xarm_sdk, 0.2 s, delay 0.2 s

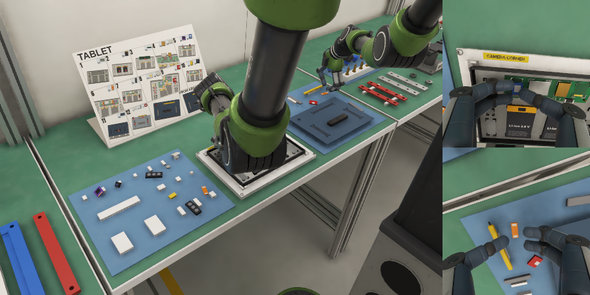R 537 -548 28, -1 0 -100, -98 20 1, 20, tips 0 -19 130, 12 18 131, -12 18 131. L 473 -23 25, 0 0 -100, 0 -100 0, 7, tips 0 12 128, 12 -12 130, -12 -12 130. Base. Camera -180 516 722, 61 -47 -64, -60 -80 2
right.set_servo_cartesian([536.9, -547.5, 27.9, 179.4, 0.2, -101.8])
right.set_gripper_position(134)
right.move_thumb(0.0, -19.1, 129.7)
right.move_index(11.5, 17.9, 130.5)
right.move_middle(-11.5, 17.9, 130.7)
left.set_servo_cartesian([472.9, -23.3, 24.9, -179.9, 0.1, -0.2])
left.set_gripper_position(46)
left.move_thumb(0.0, 12.0, 128.3)
left.move_index(11.5, -11.8, 130.3)
left.move_middle(-11.5, -11.9, 129.9)
base.move(0.0, 0.0, 0.0)

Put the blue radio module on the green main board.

right.set_servo_cartesian([536.1, -547.5, 24.3, 179.5, 0.0, -101.8])
right.set_gripper_position(135)
right.move_thumb(0.0, -19.2, 129.8)
right.move_index(11.5, 18.0, 130.4)
right.move_middle(-11.5, 17.2, 130.7)
left.set_servo_cartesian([472.9, -23.4, 24.8, -179.9, 0.1, -0.2])
left.set_gripper_position(20)
left.move_thumb(0.0, 10.0, 127.4)
left.move_index(11.5, -9.7, 129.3)
left.move_middle(-11.5, -11.3, 129.4)
base.move(-0.2, 0.0, 0.0)
